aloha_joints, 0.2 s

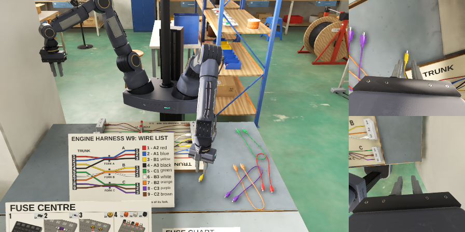R joints 16 2 -26 94 -14 71 -54, 304 -504 331, 0 0 -100, 26 -97 0, 23. L joints 7 55 -13 78 -13 43 -14, 549 319 56, 0 0 -100, -16 -99 0, 23. Torso joints 589. Base. Camera 1430 423 878, -83 -21 -52, -25 97 0
[0.130, 0.967, -0.223, 1.359, -0.225, 0.753, -0.248, 0.21, 0.285, 0.031, -0.449, 1.645, -0.252, 1.238, -0.943, 0.21, 0.589, 0.000, 0.000, 0.000]

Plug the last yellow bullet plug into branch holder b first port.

[0.152, 1.019, -0.221, 1.343, -0.229, 0.713, -0.261, 0.21, 0.286, 0.031, -0.449, 1.645, -0.252, 1.238, -0.944, 0.21, 0.589, 0.000, 0.000, 0.000]
